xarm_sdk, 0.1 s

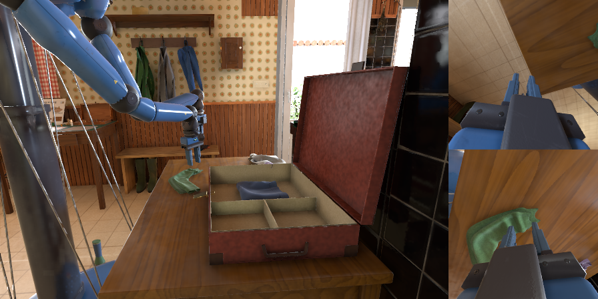R 433 231 55, 4 6 -100, 72 69 7, 36. L 449 477 122, 0 0 -100, -55 -84 0, 20. Base. Camera 518 -887 388, 5 97 -24, 100 -6 -2
right.set_servo_cartesian([433.2, 231.1, 54.9, 176.0, -0.6, 133.7])
right.set_gripper_position(329)
left.set_servo_cartesian([449.0, 477.0, 121.6, -180.0, 0.4, -33.3])
left.set_gripper_position(181)
base.move(0.0, 0.0, 0.0)

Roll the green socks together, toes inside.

right.set_servo_cartesian([433.1, 229.2, 54.6, 176.3, -1.0, 133.7])
right.set_gripper_position(690)
left.set_servo_cartesian([449.0, 476.8, 121.7, -179.9, 0.4, -33.3])
base.move(0.1, 0.1, 0.0)
